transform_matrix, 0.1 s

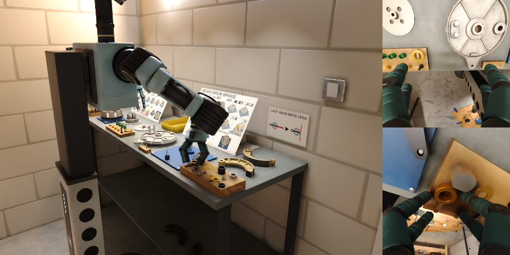R 305 -202 57, -27 -15 -95, 49 -87 1, 43, tips 19 -30 131, 19 30 132, -19 30 131, -19 -29 131. L 301 334 201, 0 0 -100, 0 -100 0, 112, tips 19 66 131, 19 -66 131, -19 -66 131, -19 66 131. Base. Camera -319 -1090 527, 55 79 -29, 82 -57 0
right matrix: 0.832 0.487 -0.265 0.305 0.463 -0.873 -0.154 -0.202 -0.307 0.005 -0.952 0.057; gripper: 0.043; thumb: 0.019 -0.030 0.131; index: 0.019 0.030 0.132; middle: -0.019 0.030 0.131; ring: -0.019 -0.029 0.131
left matrix: 1.000 0.000 -0.002 0.301 0.000 -1.000 0.000 0.334 -0.002 0.000 -1.000 0.201; gripper: 0.112; thumb: 0.019 0.066 0.131; index: 0.019 -0.066 0.131; middle: -0.019 -0.066 0.131; ring: -0.019 0.066 0.131
base: 0.000 0.000 0.000

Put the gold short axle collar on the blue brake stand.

right matrix: 0.832 0.487 -0.266 0.305 0.463 -0.873 -0.153 -0.202 -0.307 0.004 -0.952 0.058; gripper: 0.032; thumb: 0.019 -0.022 0.131; index: 0.019 0.024 0.132; middle: -0.019 0.022 0.131; ring: -0.019 -0.021 0.131
left matrix: 1.000 0.000 -0.003 0.301 0.000 -1.000 0.000 0.334 -0.003 0.000 -1.000 0.201
